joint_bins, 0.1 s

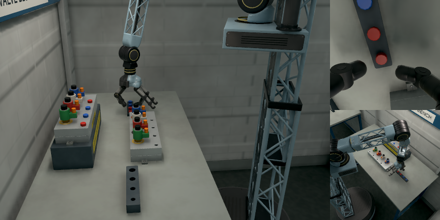R joints 15 68 16 106 -62 16 -130, 637 -13 55, -1 1 -100, -100 -6 1, 42, tips 0 -40 165, 30 125 157, 0 25 160, -30 124 157. Torso joints 827. Base. Camera 123 1445 684, 20 -90 -39, -97 -22 1

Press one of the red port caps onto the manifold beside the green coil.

129 130 128 126 127 128 126 53 128 130 128 128 128 128 128 128 128 128 128 128 128 128 128 128
